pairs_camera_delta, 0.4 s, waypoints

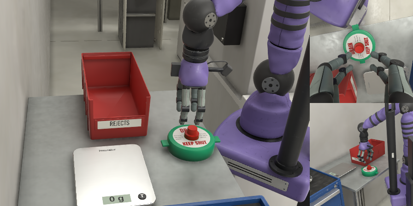R 83 25 1016, -6 86 50, 6 50 -86, 44, tips 18 -30 147, 18 30 147, -18 30 147, -18 -30 147. Camera 1481, 6 -87 -50

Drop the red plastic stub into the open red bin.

position x=-6 y=+32 z=+28 rotation rx=-0.1 ry=+0.0 rz=+0.0 grip=-13 thumb thumb_x=+0 thumb_y=+8 thumb_z=+0 index index_x=+0 index_y=-8 index_z=+0 middle middle_x=+0 middle_y=-8 middle_z=+0 ring ring_x=+0 ring_y=+8 ring_z=+0
